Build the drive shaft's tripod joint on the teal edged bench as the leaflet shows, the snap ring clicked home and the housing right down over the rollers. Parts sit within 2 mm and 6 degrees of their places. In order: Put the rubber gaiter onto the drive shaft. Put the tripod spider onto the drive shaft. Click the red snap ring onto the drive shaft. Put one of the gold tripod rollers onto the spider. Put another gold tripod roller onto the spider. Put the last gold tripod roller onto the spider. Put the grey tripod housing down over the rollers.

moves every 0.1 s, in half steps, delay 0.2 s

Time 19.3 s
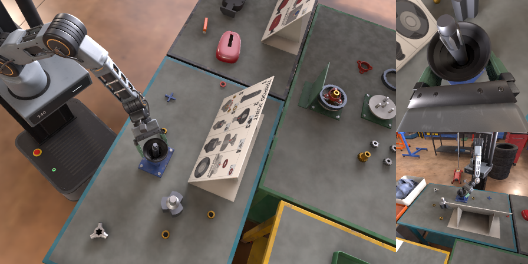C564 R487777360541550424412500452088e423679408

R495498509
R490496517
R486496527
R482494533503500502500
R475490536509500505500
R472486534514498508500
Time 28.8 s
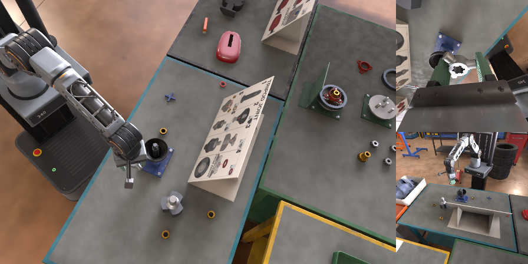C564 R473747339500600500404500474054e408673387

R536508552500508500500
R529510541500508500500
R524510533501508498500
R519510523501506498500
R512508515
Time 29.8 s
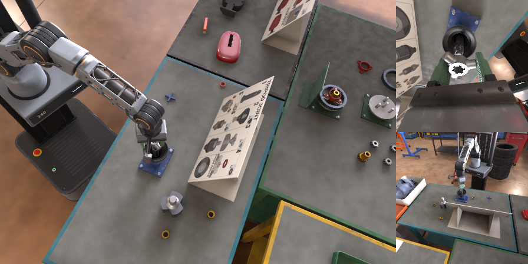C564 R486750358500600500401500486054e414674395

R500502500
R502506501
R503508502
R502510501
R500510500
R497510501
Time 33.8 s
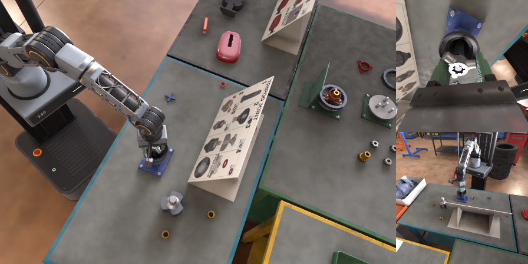C564 R486760358500600500401500486054e417678394

R500506500
R500506500
hold
R500502500
hold
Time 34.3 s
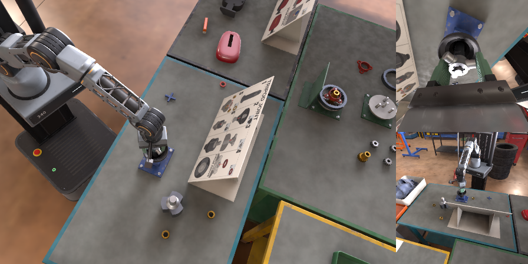C564 R487762358500600500401500486054e417679394

hold
hold
R500500500500500500514
R500500500500500500510
hold
hold
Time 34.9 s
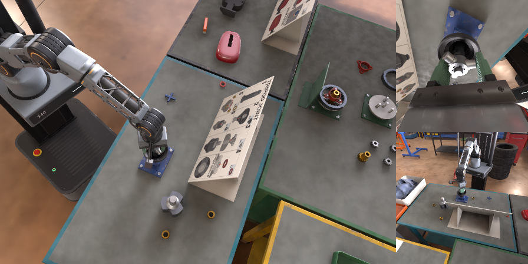C564 R486763358500600500401500486054e417679394

hold
hold
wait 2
R500490500
R502478501
R502462504
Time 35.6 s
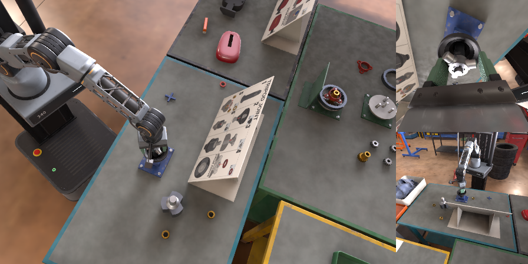C564 R486762358500600500401500486064e417679394

R506454509500498500500
R515454518500486500500
R521462527500474500500
R521476527500470500500
R521490527500466500481
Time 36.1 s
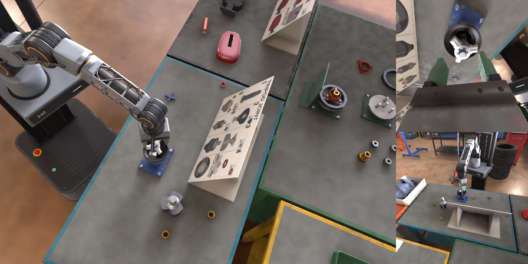C564 R489752361501600500402501478064e416676396

R519500526502466501500
R521504527502466501500
R522508530500466500500
R522512530498466499500
R522514532500466500500
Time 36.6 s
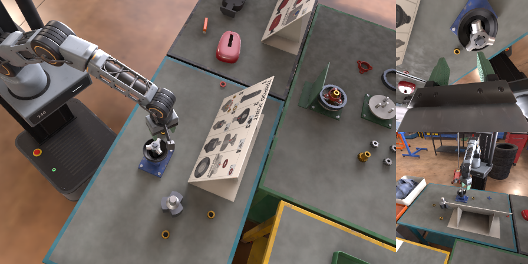C564 R495750369500600501414500448054e419677399

R522518532500466500500
R524522533500466500500
R524526533500466500500
R526532535500466500500
R530540535500468500500
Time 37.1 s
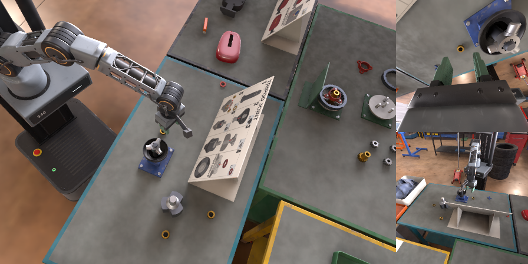C564 R501755378500600500436500423045e423682402

R532548536500468500500
R532550536500472500500
R527548533501480498500
R522542525501488498500
R516532517500494500500
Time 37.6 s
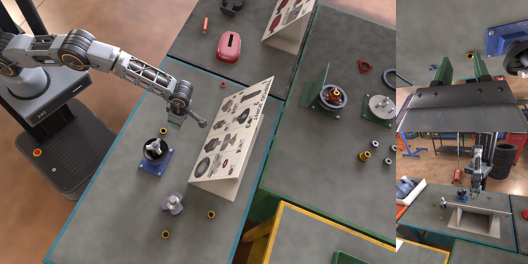C564 R509767388499600500461500408045e430692406

R510524511500498500500
R504512505
hold
R500498500
hold
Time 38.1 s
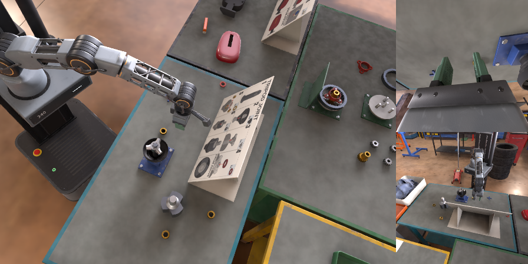C564 R512774391499600500465500406045e433699408

B501500501
B506500508
B516500521
R502502501 B527501537
B537502551
R501500503 B544502560
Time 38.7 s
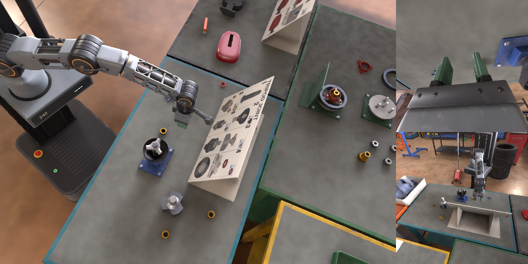C564 R515774394500600500468500405045e436699408

R501500503 B549503565
R502500501500498500500 B552503570
B552504570
B549503565
B544503557
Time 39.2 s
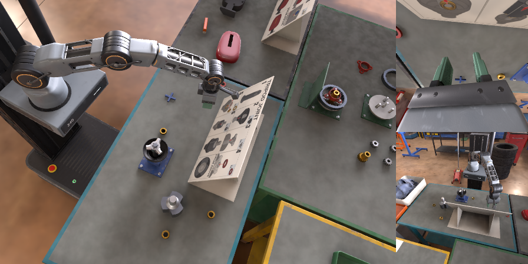C564 R540774420500600500491500400045e460699415

R499500497 B536502546
B527501534
B517501520
hold
R499498497500502500500
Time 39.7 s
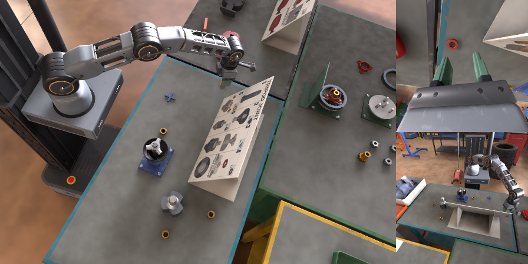C564 R557774446500600500512500401045e479699425

hold
hold
hold
hold
R499508502500500500493 B500500500
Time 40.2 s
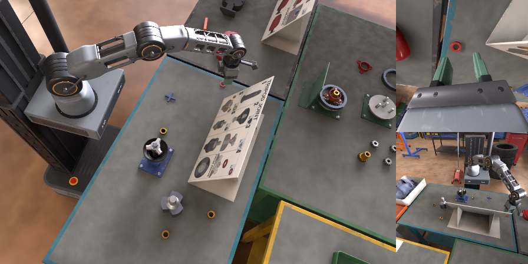C564 R558774447499600500512500401045e481699425

R499516506
R498528511500498500500
R498536511
R500540512
R500538512
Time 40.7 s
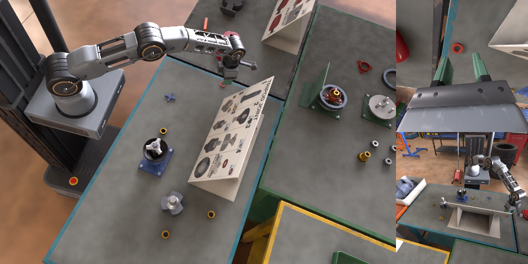C564 R558777448499600500513500401039e481701426

R498536508500498500500
R499530502
R502524501
R502522501
R500516500
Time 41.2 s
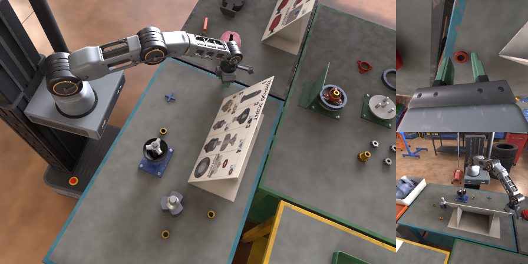C564 R558787451499600500514500401038e483708428

R500510500500498500500
R500506500
hold
hold
R499500502500500500462
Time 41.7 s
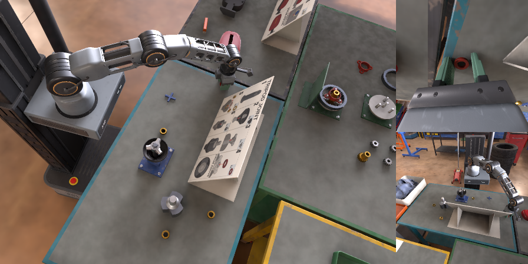C564 R558791451499600500515500401037e483711428

hold
hold
hold
hold
hold
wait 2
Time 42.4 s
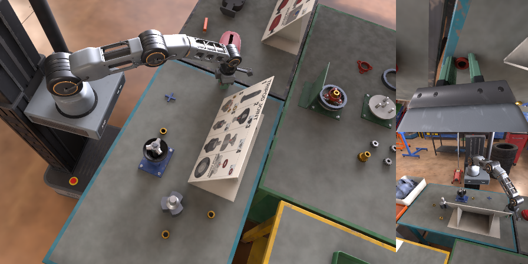C564 R558791451499600500515500401028e483711428

hold
R497486498
R494470499500502500500
R489452491
R483442482
R472432469
R461428457500502500500
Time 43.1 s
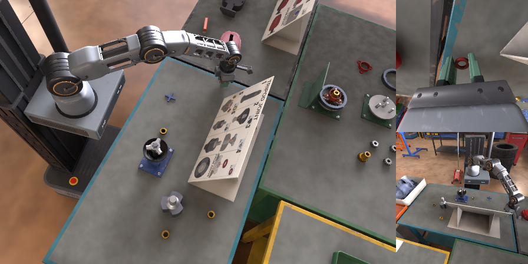C564 R557785450500600500514500401028e482704427

R454432446
R452438437
R451446435499502502500
R448452431
R448456428
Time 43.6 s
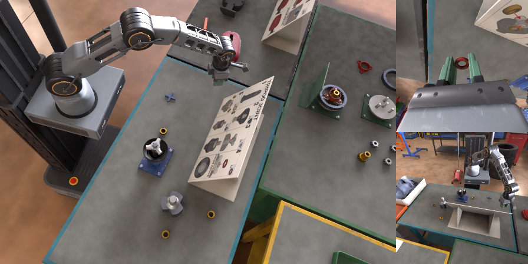C564 R546767438500600500513500401028e472680420

R444460426
R443468425499502502500
R444472426
R444474426
R444478426500502500500
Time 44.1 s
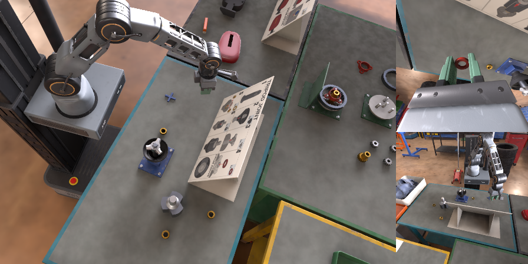C564 R531756418500600500512500401028e458663410

R445480424
R445482424499502502500
R445484422
R444484419
R444488423499502502500
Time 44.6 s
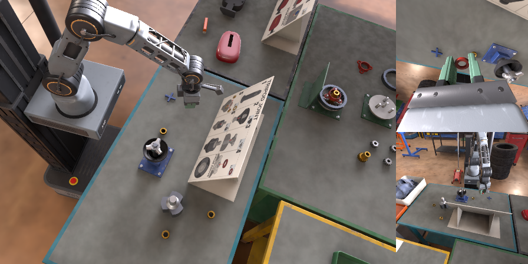C564 R516750397500600500510500401028e445654403

R443492425
R441498424500502500500
R442504422
R451508428499502502500
R461512437
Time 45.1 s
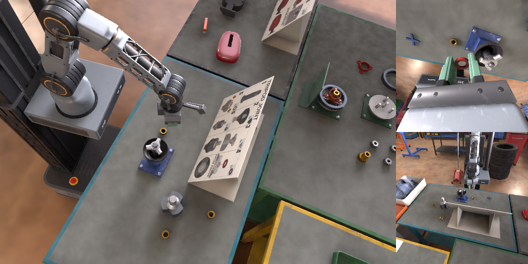C564 R500747376500600501509501400028e433650398

R470516449499502502500
R476520459
R483522473500502500500
R492518483
R495510492
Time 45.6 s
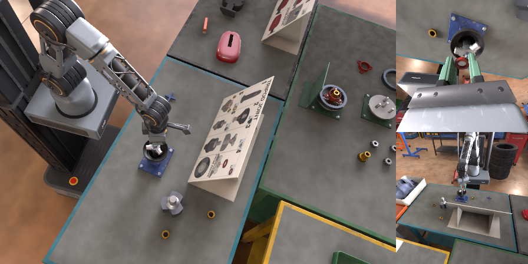C564 R489751360499600501507501400028e431650393

hold
hold
hold
hold
R503502499
R503504499
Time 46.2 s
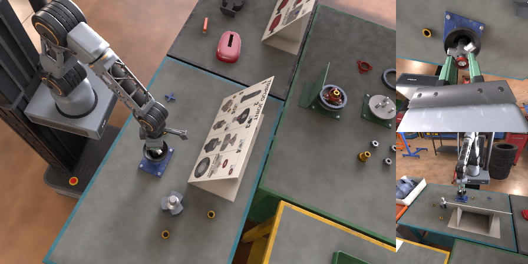C564 R488753358499600501506501400028e432650392

R501508498
R500510500
R500508500
R500506500
R500506500
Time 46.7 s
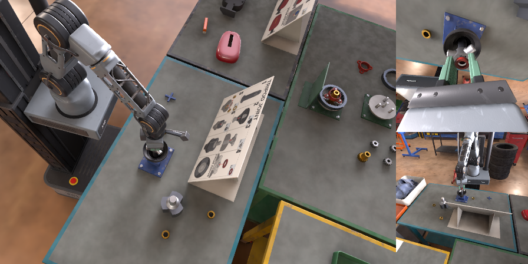C564 R488755358499600501506501400028e433651391

R500506500
R500504500
R500504500
R503506499
R503506499
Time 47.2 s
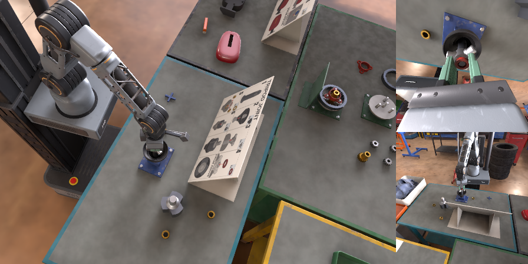C564 R488756358499600501506501400028e434651391

R503506499
R502506501
R503506499
R503504499
hold
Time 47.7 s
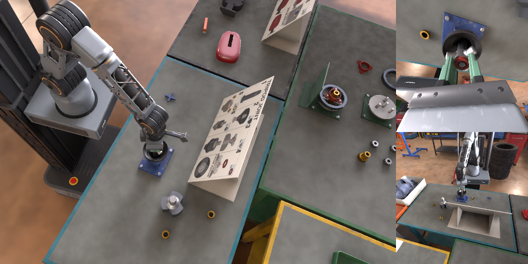C564 R488757358499600501506501400028e434651390

R503506499
hold
R503506499
hold
R503506499
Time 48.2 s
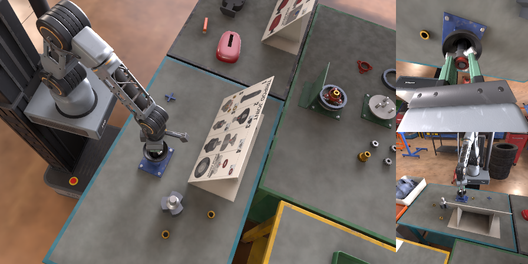C564 R488758358499600501506501400028e435651390

hold
R503508499
hold
hold
R503506499
R503504499
R503502499
R503498499
hold
R503496499
R503494499
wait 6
R502496501498500499514
R502498501
hold
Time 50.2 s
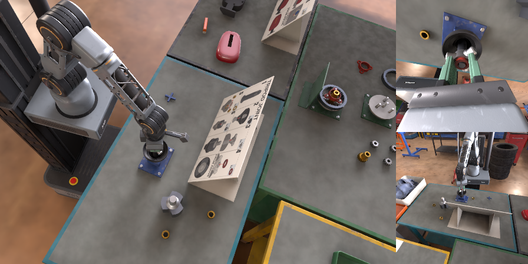C564 R488758358499600500506500400028e435651390

hold
R500498500
hold
hold
hold
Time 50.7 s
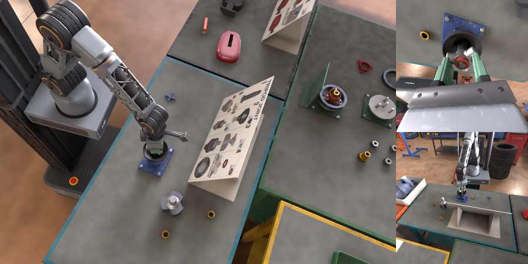C564 R488757358500600500506500400042e434651390

R502488504
R505476508502500501500
R505472519499500509500
R507474530498498518500
R508480537498498527500
R507488539496498533500
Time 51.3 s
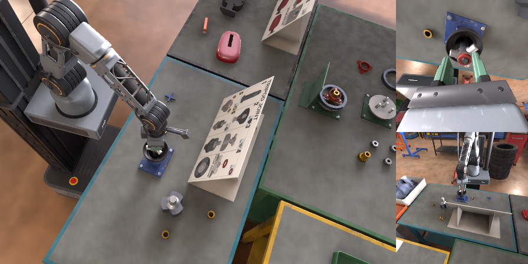C564 R489753360497600500506500400042e433650392

R503494537497496536500
R502498534497496536500
R503504533497498536500
R502508534497498536500
R502512534497496536500
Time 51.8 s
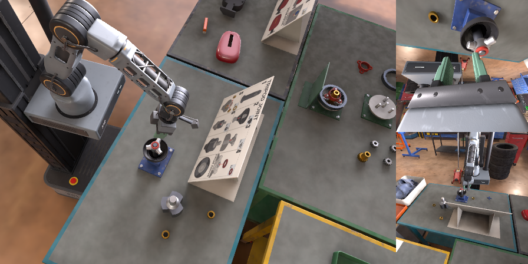C564 R490750370467594496509499400042e442653394

R502516534497496536500
R501522533497498536500
R499530532497498536500
R499540532497498536500
R501550529496498533500
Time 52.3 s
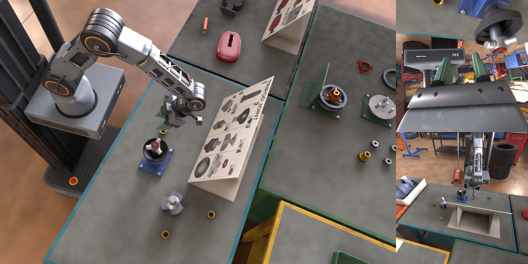C564 R491753380437577492512499401042e457662396

R501564522497498524500
R498572515500498516500
R496568510
R498558503
R497544501500500500500
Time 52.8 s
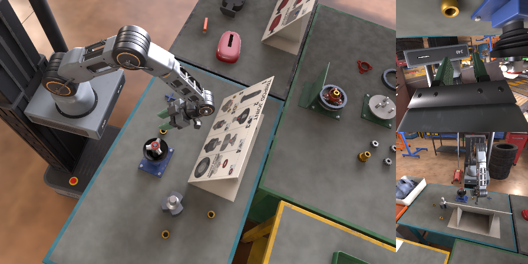C564 R491769387419557488514500401042e473679399

R498528499
R500514500
hold
hold
hold
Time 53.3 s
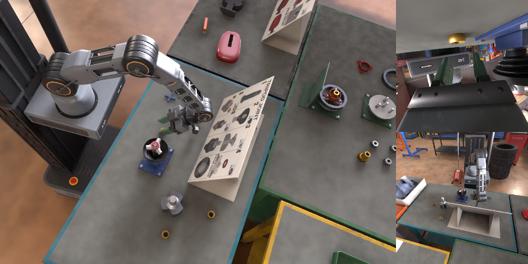C564 R490779387418556488514500401042e478686399

hold
R498504499500500500496
R497510501
R499518502
R499522502
R500520500
R500518500
